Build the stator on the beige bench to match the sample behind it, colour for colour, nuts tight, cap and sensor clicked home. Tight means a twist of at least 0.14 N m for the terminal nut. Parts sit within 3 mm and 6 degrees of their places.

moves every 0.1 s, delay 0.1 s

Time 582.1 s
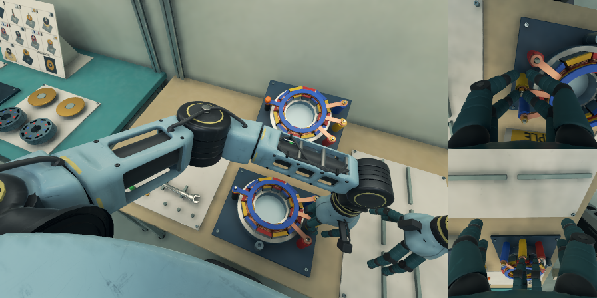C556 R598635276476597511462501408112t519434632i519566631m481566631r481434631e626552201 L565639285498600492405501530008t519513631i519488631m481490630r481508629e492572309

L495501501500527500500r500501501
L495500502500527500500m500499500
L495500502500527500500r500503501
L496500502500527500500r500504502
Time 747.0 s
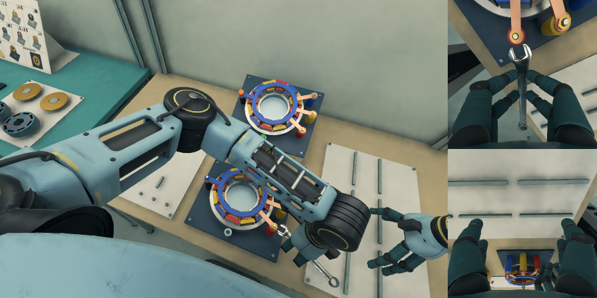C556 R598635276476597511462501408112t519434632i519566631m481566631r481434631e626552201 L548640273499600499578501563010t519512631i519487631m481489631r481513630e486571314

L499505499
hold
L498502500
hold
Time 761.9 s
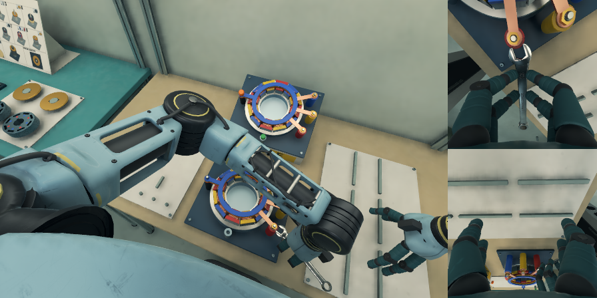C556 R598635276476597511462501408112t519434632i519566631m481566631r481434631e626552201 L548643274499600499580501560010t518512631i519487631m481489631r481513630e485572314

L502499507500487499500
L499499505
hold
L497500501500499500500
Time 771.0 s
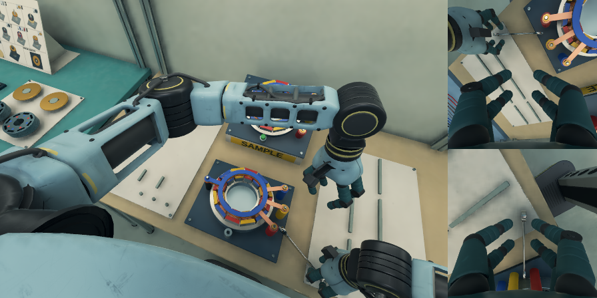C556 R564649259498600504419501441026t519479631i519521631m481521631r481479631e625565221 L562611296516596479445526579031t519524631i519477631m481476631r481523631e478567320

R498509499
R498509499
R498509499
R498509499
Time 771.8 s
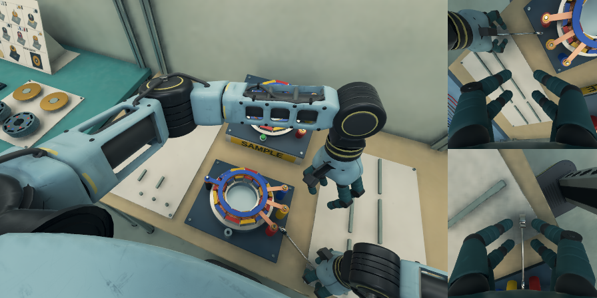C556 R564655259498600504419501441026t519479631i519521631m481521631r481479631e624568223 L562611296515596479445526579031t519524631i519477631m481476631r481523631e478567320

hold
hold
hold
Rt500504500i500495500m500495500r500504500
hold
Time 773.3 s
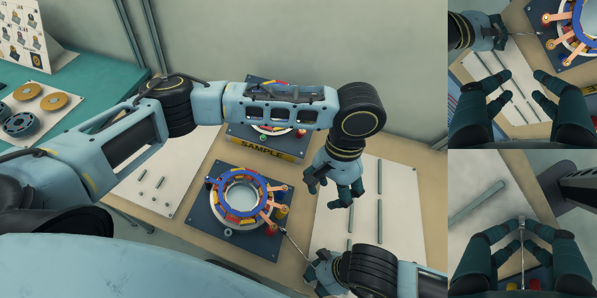C556 R564656259498600504419501441007t519488631i519510631m481510631r481489630e624568223 L562611296515596479445526579031t519524631i519477631m481476631r481523631e478567320

Rt500505500i500496501m500496501r500503501
Rt500505500i500495500m500495500r500505500
Rt500501500i500495500m500499500r500503500
Rt500506497i500490495m500489495r500510495
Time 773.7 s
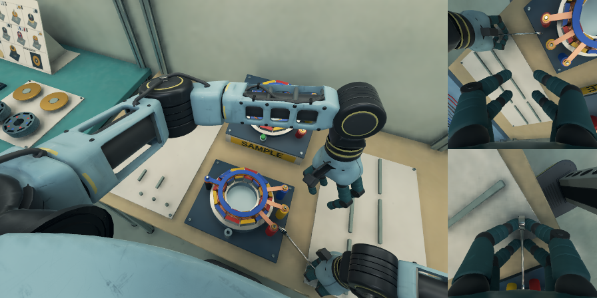C556 R564656259498600504419501441001t519491632i519508632m481508632r481491632e624568223 L562611296515596479445526579031t519524631i519477631m481476631r481523631e478567320

Rt500512493i500481489m500480489r500519489
Rt500517490i500476484m500474484r500525484
Rt500515492i500478486
Rr500524486
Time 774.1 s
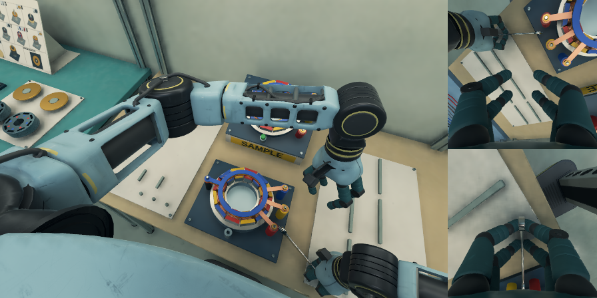C556 R564656259498600504419501441000t519494629i519505630m481507631r481492630e624568222 L562611296516596479445526579031t519524631i519477631m481476631r481523631e478567320

Rt500513494m500476486
R499499499
R499496499
R500493499
R501491499500501500500
R503489500
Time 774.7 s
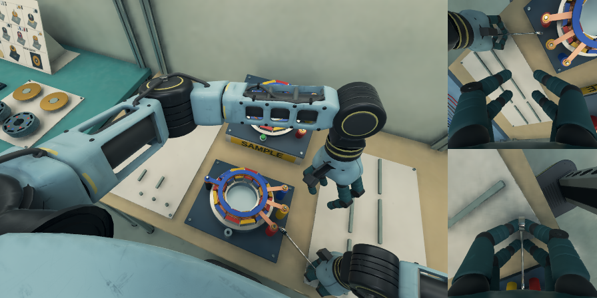C556 R564655259498600504419501441000t519494630i519504630m481507631r481492630e625567222 L562611296515596479445526579031t519524631i519477631m481476631r481523631e478567320

R506488501500499500500
R510488502500497499500i500480488m500475485
R509491502
hold
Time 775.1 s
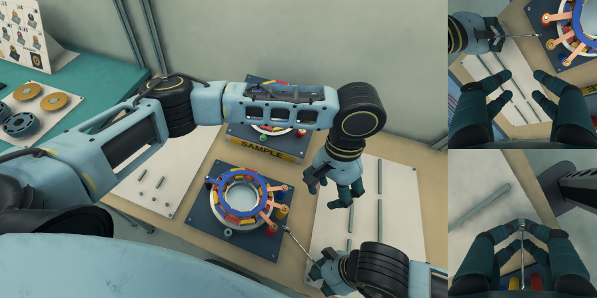C556 R566651259498600504420501440000t519494630i519504630m481507631r481492631e626565219 L562611296516596479445526579031t519524631i519477631m481476631r481523631e478567320

hold
R500499500500500500500
hold
hold
R504497501500498500500
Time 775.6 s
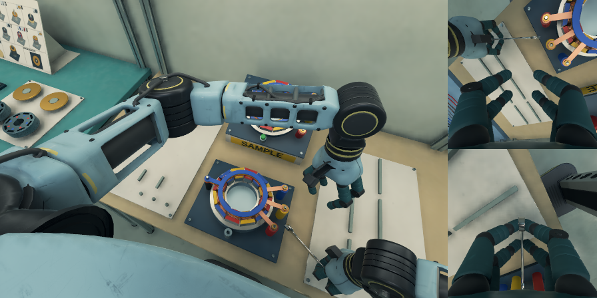C556 R568651260498600504420501439000t519494630i519504630m481507631r481492631e626564218 L562611296516596479445526579031t519524631i519477631m481476631r481523631e478567320

R509495504500496500500
R514493508500494500500
R516492511500492499500
R515491514500490499500
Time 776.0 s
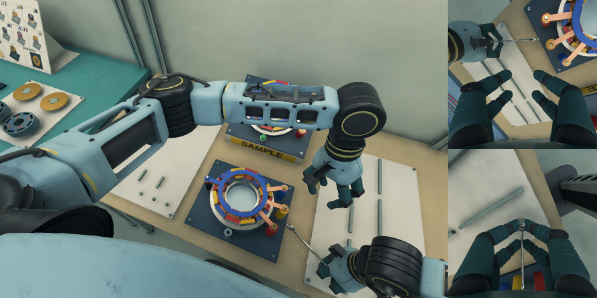C556 R571649261498600504423501436000t519494630i519504630m481507631r481492631e626562216 L562611296516596479445526579031t519524631i519477631m481476631r481523631e478567320

R513490516501488498500
R512490516503486497500
R512490516504485495500
R512489517506483494500
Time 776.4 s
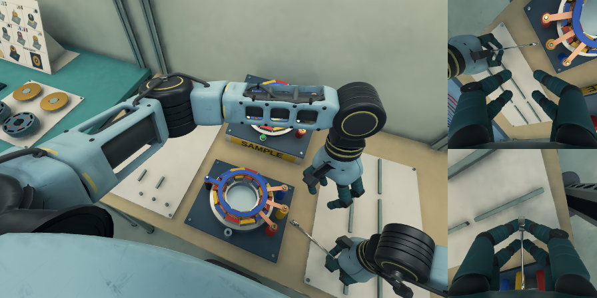C556 R575647266500600505432503427000t519494630i519504630m481507631r481492631e626560216 L562611296516596479445526579031t519524631i519477631m481476631r481523631e478567320

R512489517507482493500
R511489517509481493500t500512494m500475484r500525485
R510490516510481493500e501493496
R510490515510481494500
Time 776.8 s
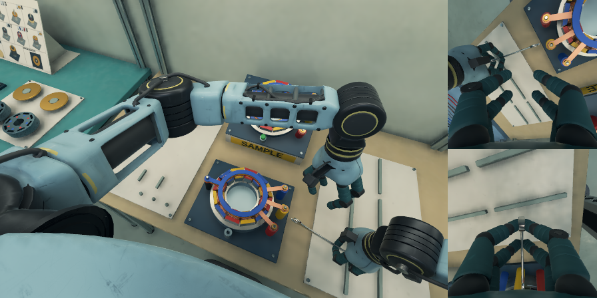C556 R580643272505599513448513416000t519494629i519504630m481507631r481492630e627559216 L562611296515596479445526579031t519524631i519477631m481476631r481523631e478567320

R510490515511481494500
R509489514511481495500
R508489514512482495500
R506489515513482496500
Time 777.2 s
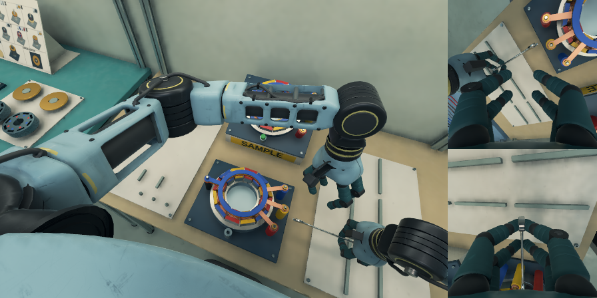C556 R583641276507597523465524410000t519494629i519504630m481507631r481492630e627557213 L562611296515596479445526579031t519524631i519477631m481476631r481523631e478567320

R504489516514483496500
R503488518515483496500
R501488519516483496500
R500487519517483497500
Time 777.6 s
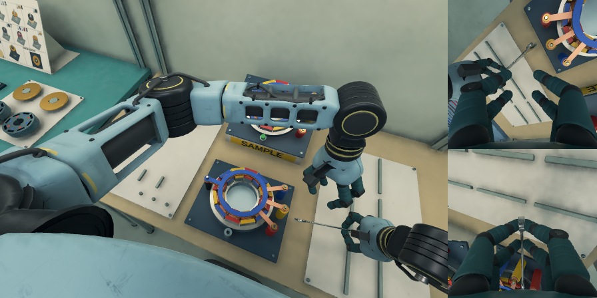C556 R585637282505592538484538409000t519494629i519504630m481507631r481492630e627556208 L562611296516596479445526579031t519524631i519477631m481476631r481523631e478567320

R499487519518483498500
R497488519518483499500
R496488518519484500500
R495489517519484502500
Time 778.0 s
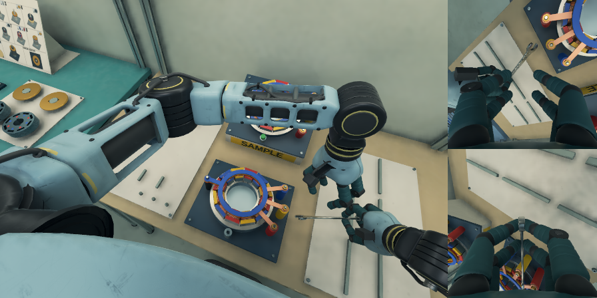C556 R585633290498583556503556417000t519494629i519504630m481507631r481492630e626555203 L562611296516596479445526579031t519524631i519477631m481476631r481523631e478567320

R496490515518484502500
R497492512515487502500
R498493509512490502500
R498495506510492503500
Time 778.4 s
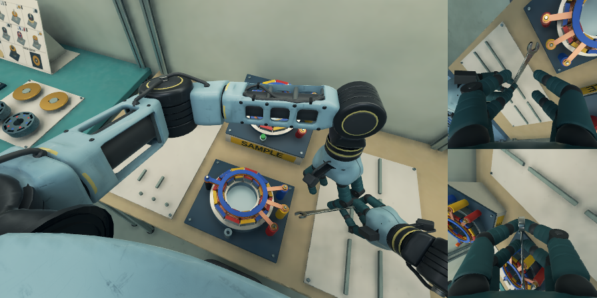C556 R584630295487571569514570430000t519494629i519504630m481507631r481492630e625554199 L562611296516596479445526579031t519524631i519477631m481476631r481523631e478567320

R498495505509493503500t500511495i500481489
R498495505508493502500
R498496505507493502500
R498496504507494502500
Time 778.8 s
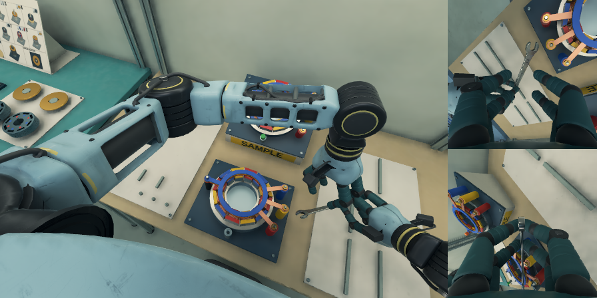C556 R583629297479564574518577438000t519494629i519504630m481507631r481492630e625554198 L562611296516596479445526579031t519524631i519477631m481476631r481523631e478567320

R498497503507495502500e499501498 Le500497500
R498497503507495502500
R498496504508494503500e500501500 Le500497499
R498495506511492504500
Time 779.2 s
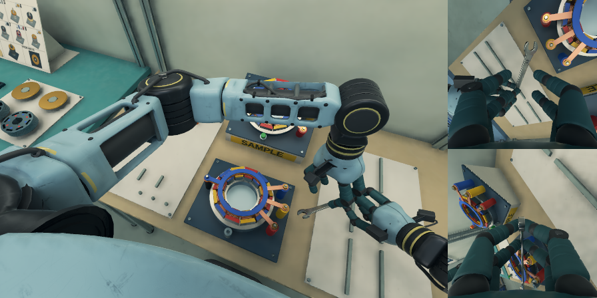C556 R583625299473559576520581445000t519494629i519504630m481507631r481492630e624554196 L562609296516596479445526580031t519524631i519477631m481476631r481523631e478565321

R498494508514489505500e500505502 Le501502499
R499494509517488507500e501504508 Le501499498
R499492511519488508500e501504513
R502493512519489508500e500511512
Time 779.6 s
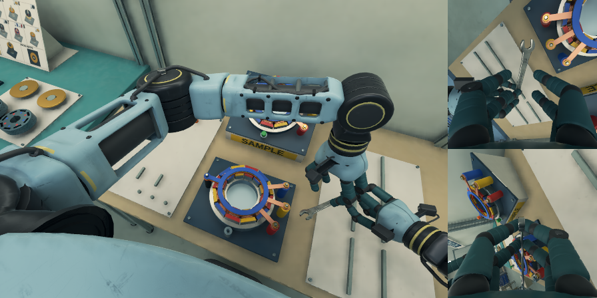C556 R582623300462550578521587454000t519494629i519504630m481507631r481492630e624554196 L562608296516596479445526579031t519524631i519477631m481476631r481523631e478564321

R499494509516490508500e496522503
R497496505512490507500e496522501
R497497502509493506500e496518501
R499498501506495504500t500510495m500474483r500526484e498510502 L498499499
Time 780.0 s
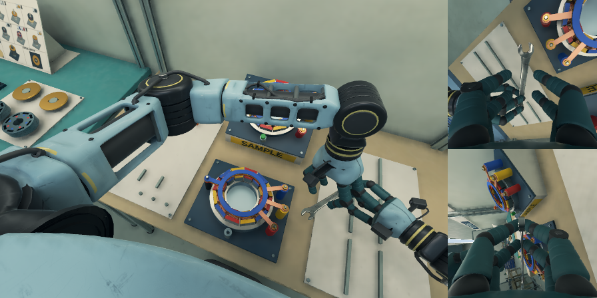C556 R581623304448530580517596476000t519494629i519504630m481507631r481492630e624562199 L561611296515596479445526579031t519524631i519477631m481476631r481523631e478566320

R499499500503498502500
hold
hold
hold
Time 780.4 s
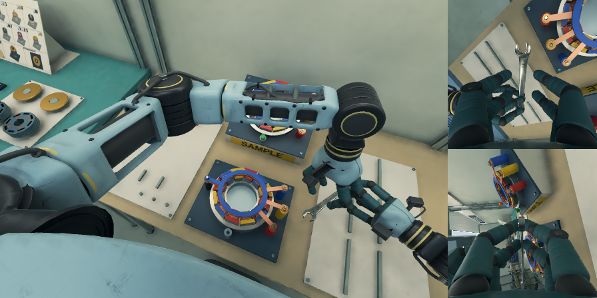C556 R581624304445525580515597480000t519494629i519504630m481506631r481492630e623564199 L561612296515596479445526579031t519524631i519477631m481476631r481523631e478566320

R498499499 L500504498500502500500
L501510497500504500500
L501514496500505500500
L501515496500505499500
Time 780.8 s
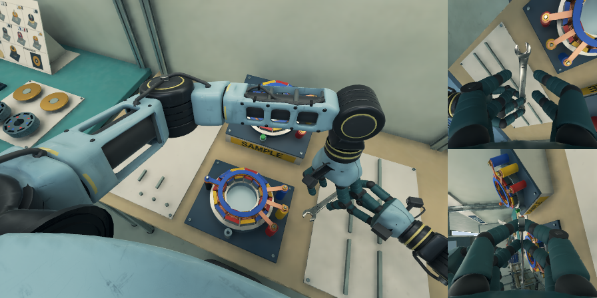C556 R581624304445525580515597480000t519494629i519504630m481506631r481492630e623564199 L562614296515596478448526581031t519524631i519477631m481476631r481523631e479567320

L501514496
L501513496
L500512497501501500500
L500511497
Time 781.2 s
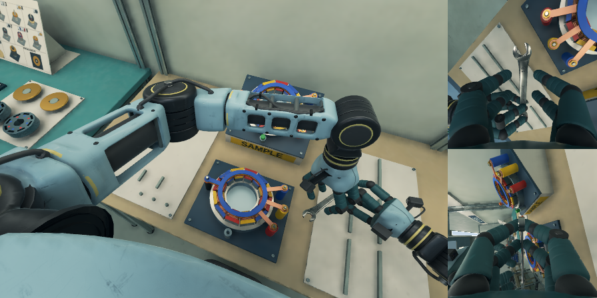C556 R581624304445525580515597480000t519494629i519504630m481506631r481492630e623564199 L563619295514596478450527583031t519524631i519477631m481476631r481523631e479569319

L500511497
L500510497
L500508498
L499506498
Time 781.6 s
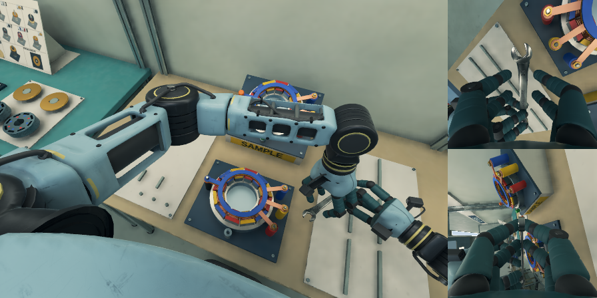C556 R581624304445525580515597480000t519494629i519504630m481506631r481492630e623564199 L563622294514597478450526583031t519524631i519477631m481476631r481523631e480570318

hold
hold
hold
Rt500510496m500474482r500526483
hold
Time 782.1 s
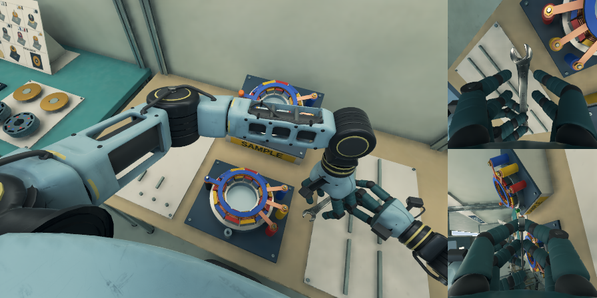C556 R581624304445525580515597480000t519494629i519504630m481506631r481492630e623564199 L563623294514597478450526583031t519524631i519477631m481476631r481523631e480571318

hold
L499501499t500497499i500503499m500503499r500497499
Lt500493498i500509498m500509498r500491498
Lt500495500i500504500m500504500r500496500
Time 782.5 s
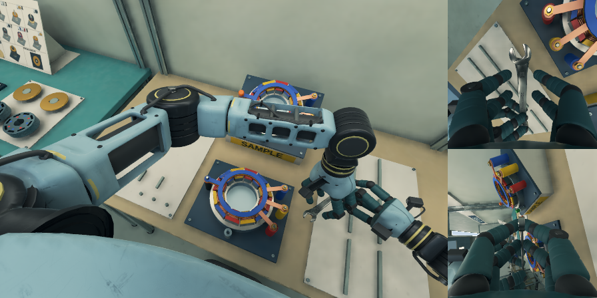C556 R581624304445525580515597480000t519494630i519504630m481507630r481493630e623564199 L563623294514597478450526583029t519522631i519478631m481477631r481522631e480571318

Lt500497501i500503501m500503501r500497501
L498500500t500500501i500501500m500501500r500499500
Lt500493498i500511497m500511497r500489497
Lt500497499i500504499m500504499r500497499
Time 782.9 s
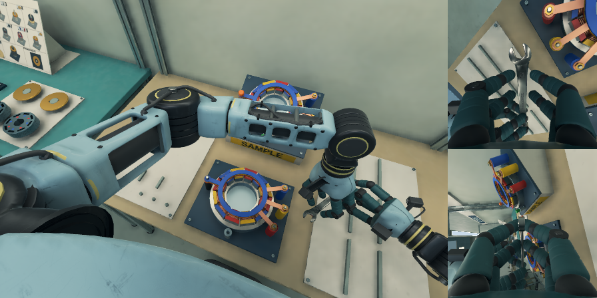C556 R581624304445525580515597480000t519494630i519504630m481507630r481493630e623564199 L563623294514597478450526583018t519517631i519484630m481483630r481516630e480571318

Lt500493498i500509497m500509497r500491497
Lt500491497i500514494m500512495r500486495
Lt500488495i500519491m500517492r500481492
Lr500483492
hold
Lt500491496
hold
hold
Rt500509496i500482490m500473482r500525484
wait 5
Lt500496499i500509497m500508497r500491497
Lt501500500i500499500m500499500r500501500
Lt500502500i500498500m500498500r500502500
Lt500504500i500496500m500496500r500504500
L499500499
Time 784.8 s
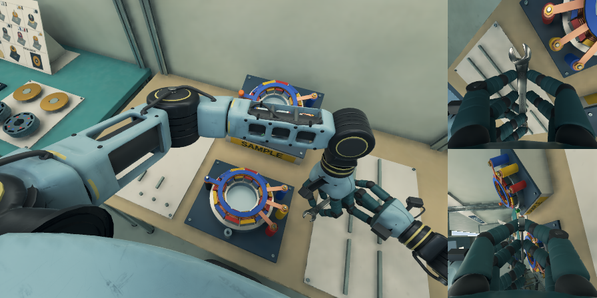C556 R581624305445525580515597480000t519494630i519504630m481507630r481493630e623564199 L563623294514597478450526583014t519514629i519484630m481486629r481514630e480571318

hold
Lt500503500i500498500m500497500r500503500
Lt500504501i500497501m500496501r500504501
Lt500504501i500497501m500496501r500504501
L499500499t500503501i500497501m500496502
L499501499r500502501
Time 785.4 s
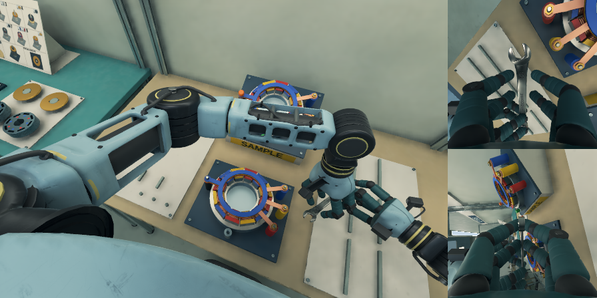C556 R581624304445525580515597480000t519494630i519504630m481507630r481493630e623564199 L563624294514597478450526583025t519521630i519480630m481480630r481520630e480571318

Lr500502501
hold
Lr500501500
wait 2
Lt500496500i500504500m500505500r500495500
hold
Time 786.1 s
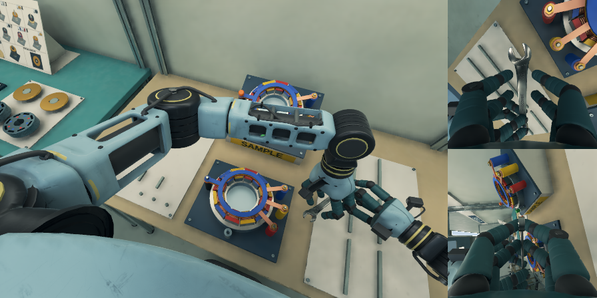C556 R581624304445525580515597480000t519494630i519504630m481507630r481493630e623564199 L563624294514597478450526583026t519521631i519479631m481479631r481521631e480571317

Lt500496500m500505500
Lt500496500i500504500m500505500r500495500
Lt500496500i500504500m500505500r500495500
Lt500496500i500504500m500505500r500495500
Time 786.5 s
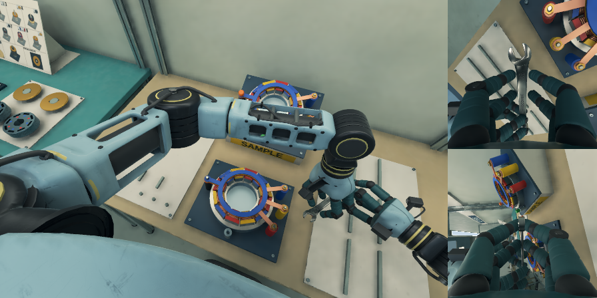C556 R581624304445525580515597480000t519494630i519504630m481507630r481493630e623564199 L563624294514597478450526583017t519516631i519483631m481484631r481516631e480571317

Lt500496500i500504500m500505500r500495500
Lt500498500i500499500m500503500r500499500
Lt500496498i500508497m500509496r500492496
Lt500491496i500517493m500517492r500483492
Lt500487494i500523489m500523488r500477489
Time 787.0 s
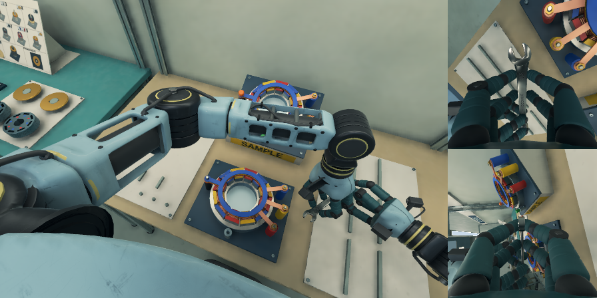C556 R581624304445525580515597480000t519494630i519504630m481507630r481492630e623564199 L563624294514597478450526583011t519513630i519486631m481488631r481513631e480571317

Lr500479489
Rt500508497m500472481r500526483 Li500520490m500520489
Rt499508497m500476484 Li500512494m500513493r500484492
hold
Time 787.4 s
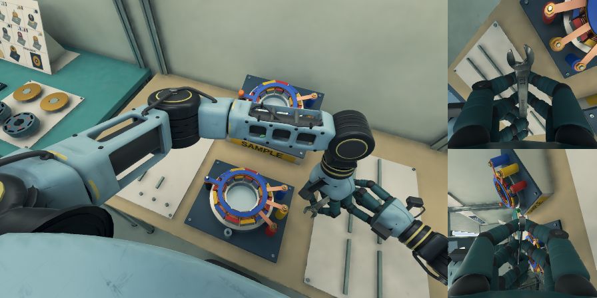C556 R581623305445525580514597479000t519494630i519505630m481504629r481490631e623564199 L563624294514597478450526583000t519506628i519495627m481495628r481507629e480571317

Lt500497499i500506498m500507497r500492497
Lt500501500i500500499m500500501r500500499
Lt500502500i500498500m500498500r500502500
Lt500501500i500499500
hold
Li500501499
Lt500506501i500495500m500493500r500506500
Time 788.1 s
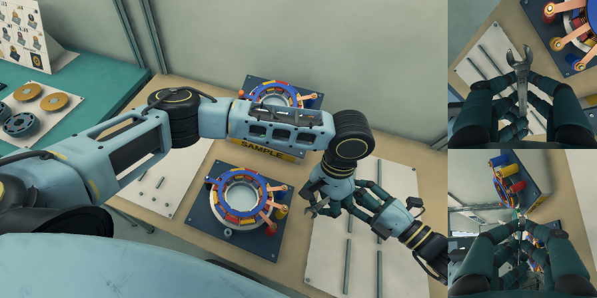C556 R581624305445525580514597479000t519494630i519504630m481504629r481490631e623564199 L563624294514597478450526583001t519509628i519491628m481492629r481510630e480571317

L498497500t500510502i500491502m500489501r500509501
Lt500512502i500489502m500488501r500511501
Lt500506502i500490503m500493502r500506502
Li500495502m500498501r500502501
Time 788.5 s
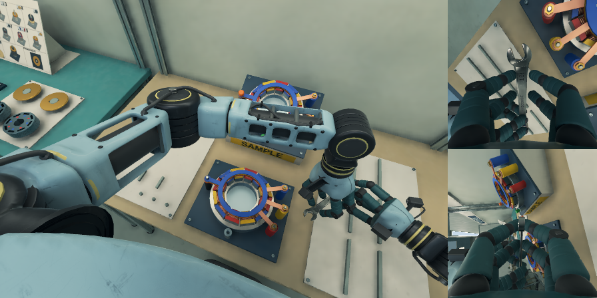C556 R581624304445525580515597479000t519494630i519504630m481505630r481491630e623564199 L563624294514597478450526583022t519519630i519481630m481481630r481519631e480571318

Li500499501
hold
Li500502500
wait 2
L499498500499500501500
Rr500528482 L499497500
L499496500499500501500
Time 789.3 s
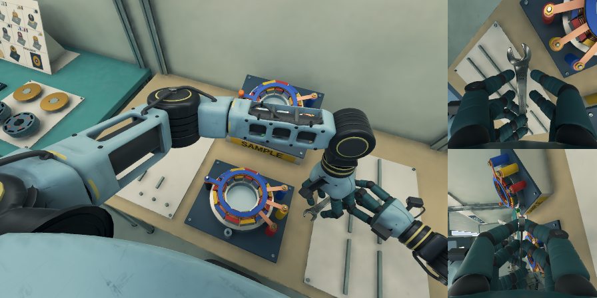C556 R581624304445525580515597480000t519494630i519504630m481505630r481491630e623564199 L563623294514597478450526583022t519519631i519481631m481481631r481519631e480571317

L498496500
hold
hold
hold
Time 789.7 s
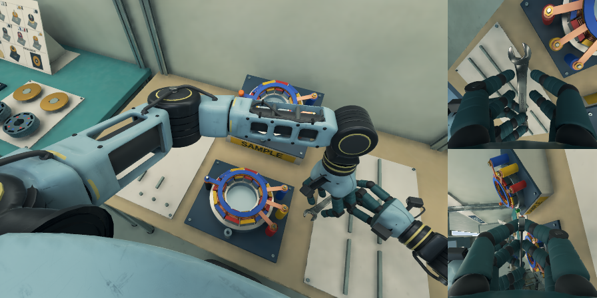C556 R581624304445525580515597480000t519494630i519504630m481505630r481491630e623564199 L563622294513596477450526583022t519519631i519481631m481481631r481519631e480571317

Li500501500
Lt500495499i500507498m500506499r500493498
Lt500498500i500502500m500502500r500498500
Lt500494498i500509497m500508497r500492497
Lt500501501i500499501m500499501r500501501
hold
Lt500502501i500497501
